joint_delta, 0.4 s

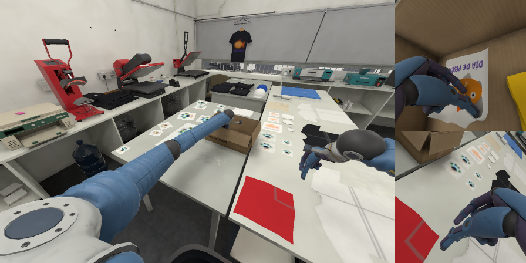R joints 86 54 -84 125 -119 77 -109, 619 -161 202, -9 9 -99, 99 9 -8, 17, tips 17 18 144, 15 67 142, 6 33 80, -9 31 70. L joints 61 22 -48 58 26 -79 53, 986 291 23, -8 -4 -100, -86 -50 9, 15, tips 16 -20 144, 15 -67 142, 6 -34 81, -9 -31 70. Torso joints 421. Camera 81 42 649, 73 41 -54, 49 -87 -1

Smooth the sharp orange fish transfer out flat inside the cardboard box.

R500500500500500500500502t498497499i500500501m500501500r500500500 L486510496539480493526529t499518499i501475499m500500500r500500500
